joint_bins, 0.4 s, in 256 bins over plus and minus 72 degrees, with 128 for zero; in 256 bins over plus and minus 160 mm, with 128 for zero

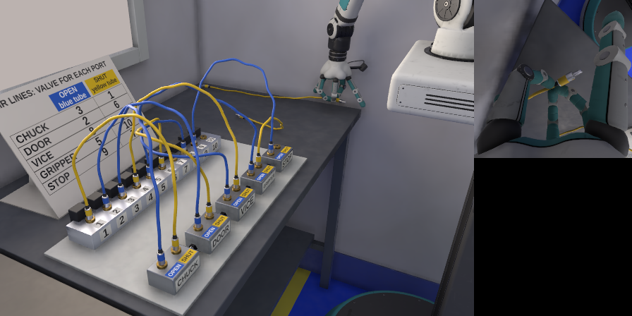R joints 46 52 100 0 28 -117, 431 -380 903, 0 0 -100, 32 95 0, 3, tips 0 -9 133, 101 -33 139, 6 7 133, -6 8 134, -102 -33 139. Torso joints 840. Base. Camera 51 1040 1442, 42 -77 -47, -88 -47 -1

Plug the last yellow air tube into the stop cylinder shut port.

120 113 149 131 118 156 0 128 128 128 123 130 131 129 128 128 128 128 128 130 129 129 128 128 128 128
